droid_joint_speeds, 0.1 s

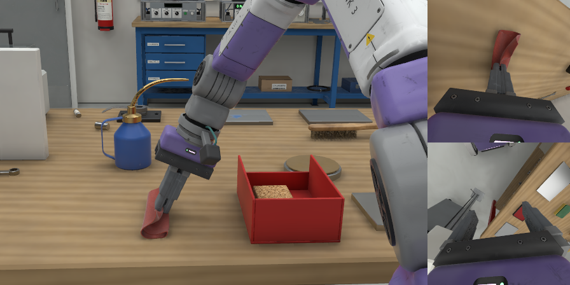R joints -43 32 -10 67 -11 93 35, 429 25 1234, 0 0 -100, 0 100 0, 94. L joints 31 36 -43 94 -15 34 -2, 184 657 909, -30 27 -91, -68 62 40, 2. Torso joints 247. Camera -361 77 1273, 72 62 -31, 66 -75 2

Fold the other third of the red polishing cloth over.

[0.00, 0.01, 0.00, -0.01, 0.00, 0.00, 0.00, 0.00, 0.00, 0.01, 0.01, -0.01, 0.00, 0.01, 0.00, 0.83, 0.000]
